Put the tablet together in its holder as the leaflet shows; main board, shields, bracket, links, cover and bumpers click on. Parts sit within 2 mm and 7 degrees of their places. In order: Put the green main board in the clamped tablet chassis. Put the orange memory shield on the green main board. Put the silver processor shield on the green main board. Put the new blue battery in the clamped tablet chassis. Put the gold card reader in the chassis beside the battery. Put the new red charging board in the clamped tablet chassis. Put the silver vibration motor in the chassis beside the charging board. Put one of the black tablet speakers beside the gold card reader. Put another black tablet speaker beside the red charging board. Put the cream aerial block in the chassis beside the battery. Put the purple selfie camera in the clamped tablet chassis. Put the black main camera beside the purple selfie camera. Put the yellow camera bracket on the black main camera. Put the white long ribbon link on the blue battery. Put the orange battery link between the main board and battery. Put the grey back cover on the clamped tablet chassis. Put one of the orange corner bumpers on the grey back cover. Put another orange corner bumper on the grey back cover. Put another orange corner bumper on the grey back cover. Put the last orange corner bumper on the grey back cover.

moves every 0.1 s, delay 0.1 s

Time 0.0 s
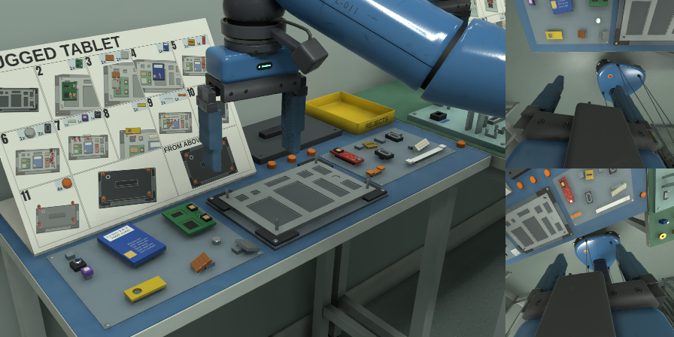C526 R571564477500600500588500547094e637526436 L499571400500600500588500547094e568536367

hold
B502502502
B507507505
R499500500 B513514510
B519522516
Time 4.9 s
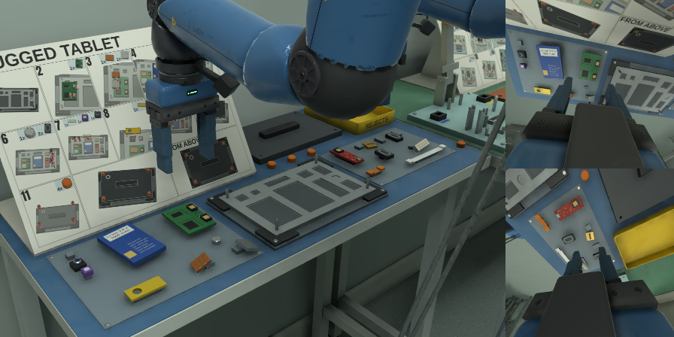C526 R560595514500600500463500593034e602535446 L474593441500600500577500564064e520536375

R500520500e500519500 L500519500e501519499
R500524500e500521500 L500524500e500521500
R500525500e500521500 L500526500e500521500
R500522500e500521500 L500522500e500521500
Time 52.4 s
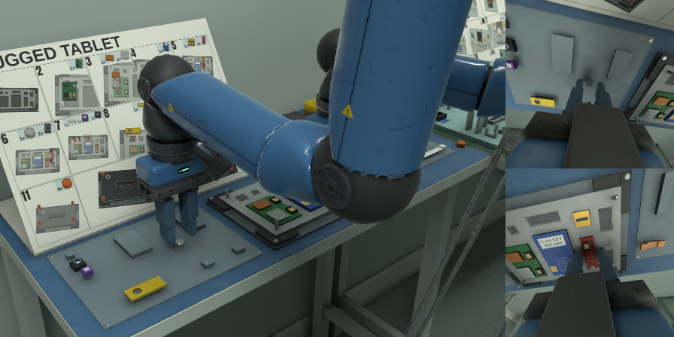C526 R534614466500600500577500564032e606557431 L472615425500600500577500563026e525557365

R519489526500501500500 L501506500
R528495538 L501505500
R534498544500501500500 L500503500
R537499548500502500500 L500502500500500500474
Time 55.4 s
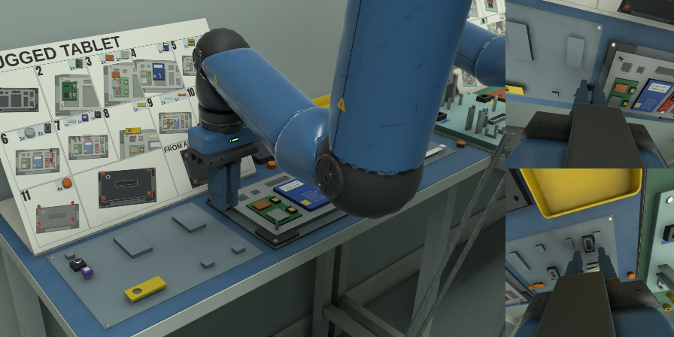C526 R577614521500600500581500559032e606555447 L494609442499600500577501563012e527556370

L551500540
L550500540
L550500540
L550500539
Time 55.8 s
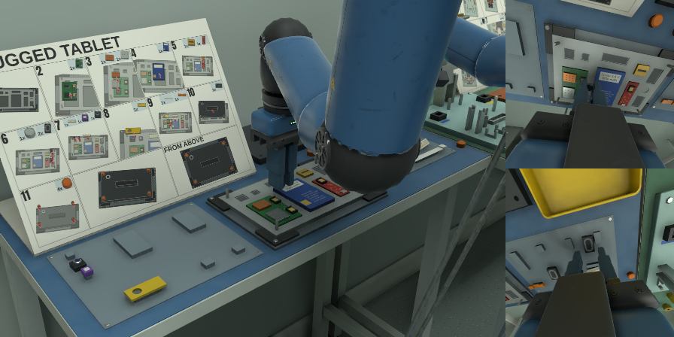C526 R577614521500600500581500559032e606555447 L516609459500600500577500563012e528554382

L545501535
L537503530
L524507520
L513509511
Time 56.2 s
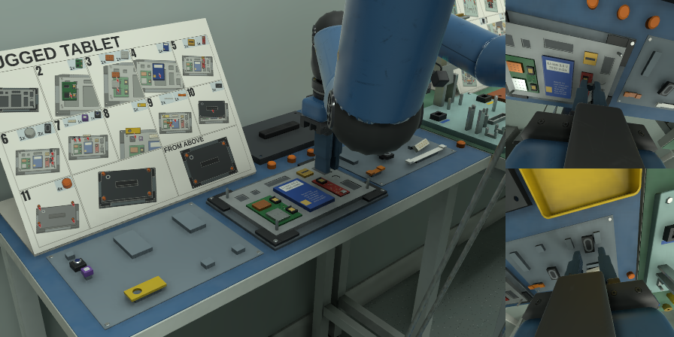C526 R577614521500600500581500559032e606555447 L535610473500600500577500563012e533550394

L505508505
L501505501
L500503500
hold
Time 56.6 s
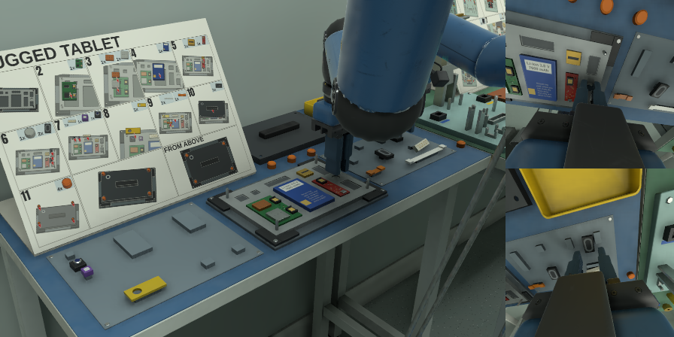C526 R577614521500600500581500559032e606555447 L537613475500600500577500563012e533550395

hold
L500501500
L500503499
L500503499
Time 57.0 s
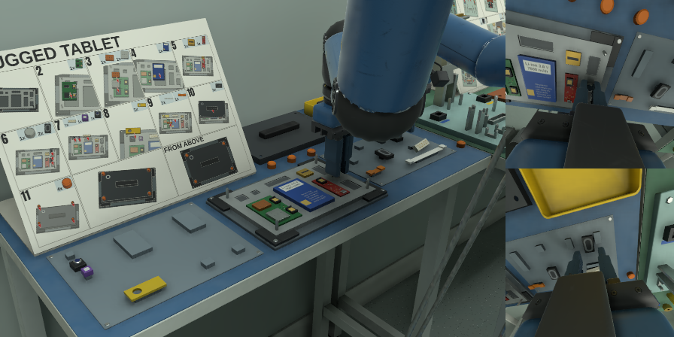C526 R577614521500600500581500559032e606555447 L537614475500600500577500563012e533550395

L500503500
L500503500
L500502500
L500502500
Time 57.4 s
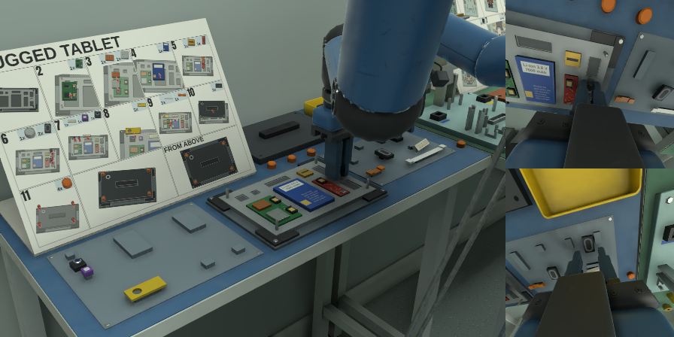C526 R577614521500600500581500559032e606555447 L537616475500600500577500563012e533550395

L500502500
hold
hold
L500501499500500500510
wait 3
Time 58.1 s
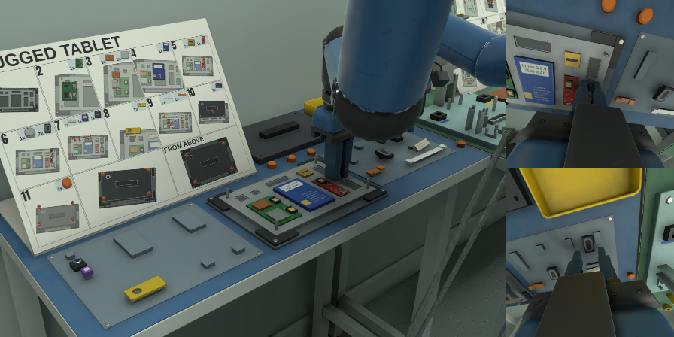C526 R577614521500600500581500559032e606555447 L537616475500600501577500563012e533550395

hold
L500500500
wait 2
R500502500 L500495500
R500504500 L500490499500500500503
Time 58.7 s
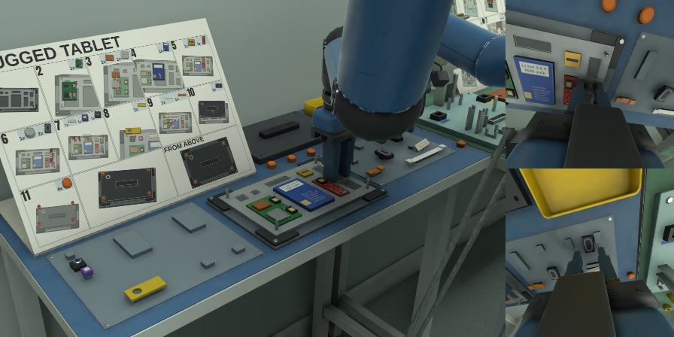C526 R577614521500600500581500559032e606555447 L537616475500600500577500563022e533550395

R500506500 L497487498
R500507500500501500500 L493486495
R500506499 L484490488
R500504500 L475495481
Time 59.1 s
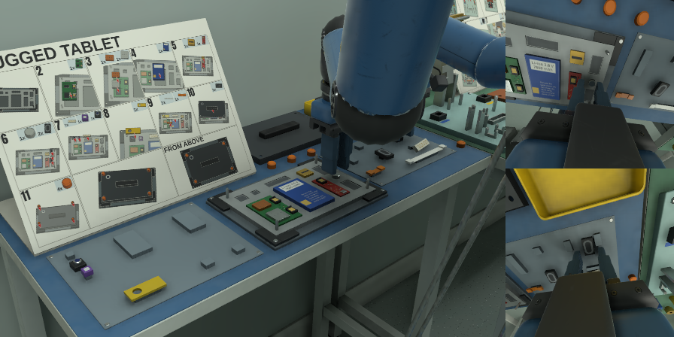C526 R577617521500600500581500558032e606555447 L535610473500600501577500563025e532551392

R500503499 L465498474
R500502500500500500468 L457500468
L452500463
L450500461
